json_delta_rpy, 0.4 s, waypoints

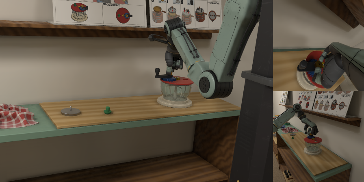R 586 -56 972, 1 0 -100, 73 -69 0, 10, tips 23 37 127, 23 78 129, 8 52 81, -13 48 72. Camera -775 794 1303, 86 -43 -25, -43 -90 7

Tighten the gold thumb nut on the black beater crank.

{"arm": {"position": {"x": 0.8, "y": -0.2, "z": 0.5}, "rotation": {"roll": -0.3, "pitch": 0.1, "yaw": -13.0}, "grip": 0.09, "thumb": {"thumb_x": -0.2, "thumb_y": -1.0, "thumb_z": -0.3}, "index": {"index_x": -0.1, "index_y": 0.9, "index_z": 0.0}, "middle": {"middle_x": 0.0, "middle_y": 0.0, "middle_z": 0.5}, "ring": {"ring_x": 0.0, "ring_y": 0.3, "ring_z": 1.4}}}
